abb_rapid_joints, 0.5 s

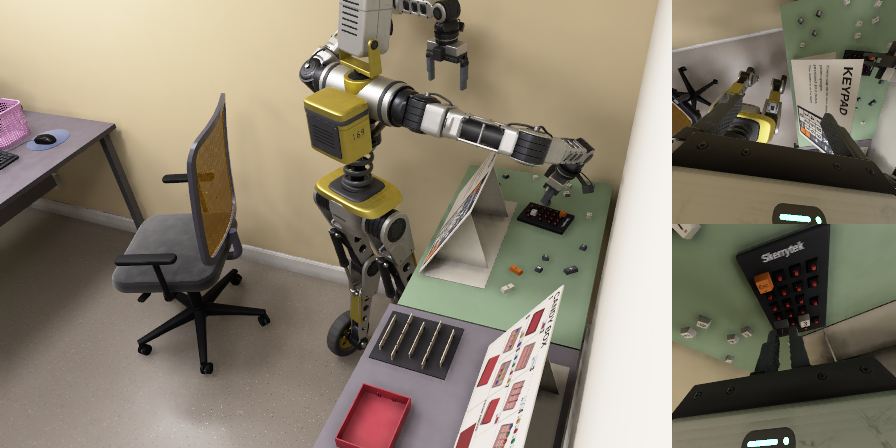R joints 65 78 -93 82 -67 65 -103, 368 -432 65, -4 38 -93, -99 -10 0, 15. L joints 125 -9 -82 86 125 -93 99, 260 -131 422, 0 0 -100, 0 -100 0, 110. Torso joints 478. Base. Camera -1010 -1199 1197, 47 64 -61, 74 -66 -12
T_ROB_R: MoveAbsJ [64.6,77.9,-93.1,81.6,-66.6,64.7,-103.0], vmax, fine, tool0;
T_ROB_R: g_MoveTo 15.0;
T_ROB_L: MoveAbsJ [125.3,-9.1,-82.3,85.9,124.7,-93.4,98.5], vmax, fine, tool0;
T_ROB_L: g_MoveTo 110.0;
Set_torso [478.2];
Set_base [0.0,0.0,0.0];

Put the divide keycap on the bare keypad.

T_ROB_R: MoveAbsJ [63.0,77.6,-92.6,74.8,-64.4,67.8,-113.0], vmax, fine, tool0;
T_ROB_R: g_MoveTo 12.0;
Set_base [-0.2,0.0,0.0];
